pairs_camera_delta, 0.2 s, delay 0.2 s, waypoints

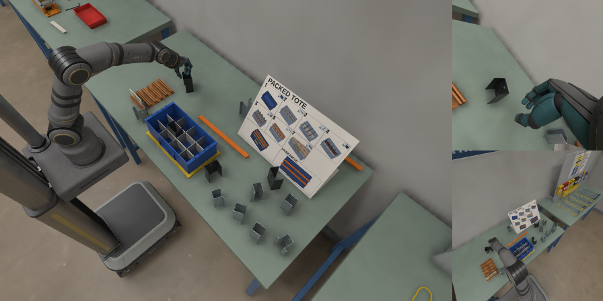R -185 -331 1200, -1 52 85, 63 -66 41, 20, tips 13 23 105, 17 55 105, 3 56 105. Base. Camera 1031, 0 -52 -85

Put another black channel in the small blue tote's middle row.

position x=+6 y=-36 z=+25 rotation rx=-0.1 ry=+8.5 rz=+13.1 grip=-1 thumb thumb_x=+0 thumb_y=+0 thumb_z=-1 index index_x=+0 index_y=+0 index_z=+0 middle middle_x=+0 middle_y=+0 middle_z=+0 | base forward=+1 left=+0 turn_left=+0.0
